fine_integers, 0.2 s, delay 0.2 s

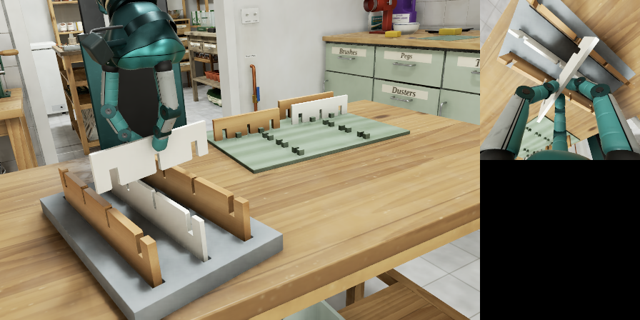R 473 5 140, -1 -2 -100, -87 -49 1, 14, tips 0 -10 153, 16 9 153, -15 9 153. Base. Camera 976 -11 289, -90 23 -36, 27 96 -6
47300,522,14030,26944,-15766,66,1402,0,-1028,15316,1563,902,15270,-1525,881,15254,0,0,0

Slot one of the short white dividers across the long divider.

48969,-283,13057,26202,-16949,70,0,0,-589,15127,1379,812,15191,-1288,717,15156,-14,-1,-1
